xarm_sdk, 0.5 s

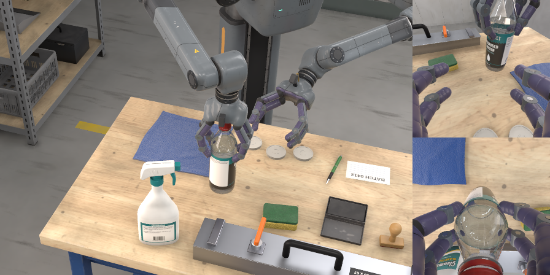R 547 -495 1058, -1 0 -100, 67 74 -1, 54, tips 23 -36 176, 22 36 176, -22 37 176, -22 -37 176. L 520 -320 1038, 39 -81 -44, -90 -43 0, 102, tips 22 61 176, 22 -60 176, -22 -60 176, -22 60 176. Camera 1713 -1195 2252, -67 37 -65, 47 88 2
right.set_servo_cartesian([547.2, -495.1, 1058.0, -179.6, -0.2, 138.1])
right.set_gripper_position(301)
right.move_thumb(22.6, -36.3, 175.8)
right.move_index(22.1, 36.5, 175.6)
right.move_middle(-22.1, 36.5, 175.6)
right.move_ring(-22.1, -36.7, 175.8)
left.set_servo_cartesian([520.3, -320.4, 1038.2, 180.0, -63.9, -64.2])
left.set_gripper_position(574)
left.move_thumb(22.1, 61.0, 176.0)
left.move_index(22.1, -60.5, 176.3)
left.move_middle(-22.1, -60.5, 176.3)
left.move_ring(-22.1, 60.4, 176.4)

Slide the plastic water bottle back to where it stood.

right.set_servo_cartesian([548.8, -490.1, 1040.2, -180.3, 0.0, 138.7])
right.set_gripper_position(216)
right.move_thumb(22.0, -27.7, 173.7)
right.move_index(22.1, 23.9, 172.6)
right.move_middle(-22.1, 22.6, 172.6)
right.move_ring(-22.1, -22.7, 172.8)
left.set_servo_cartesian([518.1, -371.7, 994.7, 179.8, -75.4, -75.5])
left.move_thumb(22.1, 60.8, 175.8)
left.move_index(22.1, -60.8, 176.3)
left.move_middle(-22.1, -60.8, 176.3)
left.move_ring(-22.1, 60.8, 176.3)
